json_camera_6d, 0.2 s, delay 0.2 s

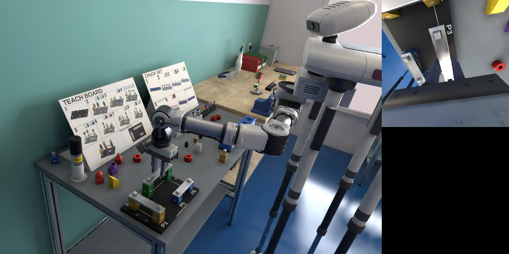R -119 163 974, -12 88 46, -86 -33 39, 27. Base. Camera 1579, 12 -88 -47
{"arm": {"position": [-0.119, 0.163, 0.974], "rotation": [-0.494, 0.352, -0.795, -0.860, -0.329, 0.390], "gripper": 0.027}, "base": [0.000, 0.000, 0.000]}

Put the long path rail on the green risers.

{"arm": {"position": [-0.119, 0.167, 0.976], "rotation": [-0.494, 0.351, -0.795, -0.860, -0.329, 0.389], "gripper": 0.044}, "base": [0.000, 0.000, 0.000]}
